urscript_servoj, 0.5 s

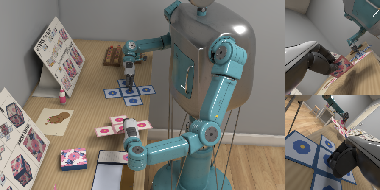R joints -24 34 15 123 86 -67 -68, 291 -248 13, 12 27 -96, 38 88 29, 0, tips 21 44 80, 17 46 124, 6 44 75. L joints 36 27 -8 65 115 -101 -88, 456 194 115, -9 -76 -64, 8 64 -77, 0, tips 15 -41 123, 21 -52 125, 4 -53 125. Torso joints 300. Base. Camera 857 1322 1040, -32 -78 -54, -93 36 3
servoj([-0.4183, 0.6017, 0.2586, 2.1423, 1.4946, -1.1773, -1.1818]) # right
rq_move(255) # right
set_thumb([0.021, 0.044, 0.080]) # right
set_index([0.017, 0.046, 0.124]) # right
set_middle([0.006, 0.044, 0.075]) # right
servoj([0.6235, 0.4671, -0.1409, 1.1401, 2.0043, -1.7683, -1.5329]) # left
rq_move(255) # left
set_thumb([0.015, -0.041, 0.123]) # left
set_index([0.021, -0.052, 0.125]) # left
set_middle([0.004, -0.053, 0.125]) # left
set_torso([0.300])
set_base([0.000, 0.000, 0.0000])

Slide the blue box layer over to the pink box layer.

servoj([-0.1001, 0.5570, -0.0179, 2.0587, 1.2991, -1.1587, -0.9857]) # right
set_thumb([0.022, 0.044, 0.081]) # right
set_index([0.016, 0.049, 0.125]) # right
set_middle([0.006, 0.043, 0.075]) # right
servoj([0.6246, 0.4668, -0.1410, 1.1386, 2.0046, -1.7687, -1.5332]) # left
set_thumb([0.016, -0.051, 0.120]) # left
set_index([0.020, -0.046, 0.122]) # left
set_middle([0.005, -0.049, 0.123]) # left
